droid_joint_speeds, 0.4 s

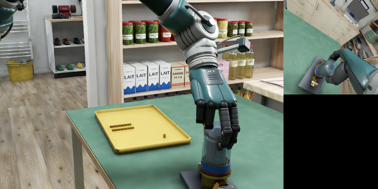R joints -27 131 -24 84 103 -61 116, 377 -658 135, -1 0 -100, -44 -90 1, 49, tips 8 12 124, 25 76 125, 6 77 125, -10 43 56, -22 41 51. Torso joints 631. Base. Camera -122 -1050 411, 59 75 -29, 79 -62 0

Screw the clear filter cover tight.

[-0.02, 0.00, 0.02, -0.02, 0.01, 0.00, -0.01, 0.64, 0.003, 0.002, 0.000, 0.000, 0.000, 0.000, 0.001, 0.003, -0.001, 0.000, 0.000, 0.000, 0.000, 0.000, 0.000, 0.000, 0.000, 0.000, -0.003]
